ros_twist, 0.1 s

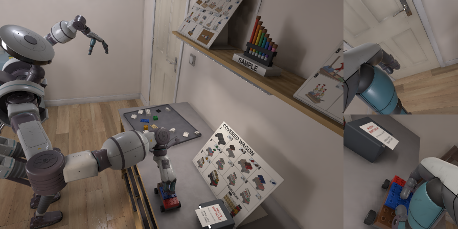R 626 -761 60, -2 -5 -100, -17 -98 6, 7, tips 25 39 133, 27 76 135, 9 56 79. L 600 481 329, 0 0 -100, -98 -18 0, 119, tips 21 14 152, 30 -130 154, 6 -130 154. Camera 269 -1279 866, 46 71 -53, 87 -47 11

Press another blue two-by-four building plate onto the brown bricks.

right_twist: {linear: {x: -0.004, y: -0.004, z: -0.024}, angular: {x: 0.00, y: 0.00, z: 0.00}}
right_gripper: {position: 0.000}
right_thumb: {thumb_x: 0.000, thumb_y: 0.000, thumb_z: 0.000}
right_index: {index_x: 0.000, index_y: 0.000, index_z: 0.000}
right_middle: {middle_x: 0.000, middle_y: 0.000, middle_z: 0.000}
left_twist: {linear: {x: 0.000, y: 0.000, z: 0.000}, angular: {x: 0.00, y: 0.00, z: 0.00}}
left_gripper: {position: 0.119}
left_thumb: {thumb_x: 0.000, thumb_y: 0.000, thumb_z: 0.000}
left_index: {index_x: 0.000, index_y: 0.000, index_z: 0.000}
left_middle: {middle_x: 0.000, middle_y: 0.000, middle_z: 0.000}
